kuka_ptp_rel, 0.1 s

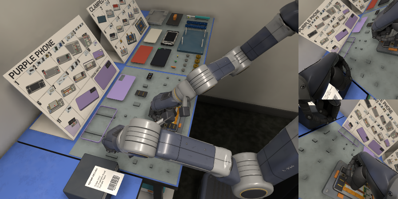R joints -2 35 -59 88 -2 -88 61, 468 60 32, -1 0 -100, 100 1 -1, 0, tips 17 40 106, 20 51 107, 7 44 65, -10 42 57, -22 41 52. L joints 13 27 3 91 26 -91 -42, 532 232 70, 0 0 -100, -84 54 0, 0, tips 18 -40 106, 19 -51 107, 7 -44 64, -10 -43 57, -22 -41 52. Torso joints 580. Base. Camera 346 537 636, 23 -67 -71, -95 -30 -3

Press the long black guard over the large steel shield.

R: PTP_REL {A1 1.37, A2 0.25, A3 0.49, A4 0.19, A5 0.65, A6 0.37, A7 -1.63}
R: SET_index({index_x -0.3, index_y 1.2, index_z 0.4})
R: SET_middle({middle_x 0.0, middle_y 0.0, middle_z 1.0})
R: SET_ring({ring_x 0.1, ring_y -0.1, ring_z 1.2})
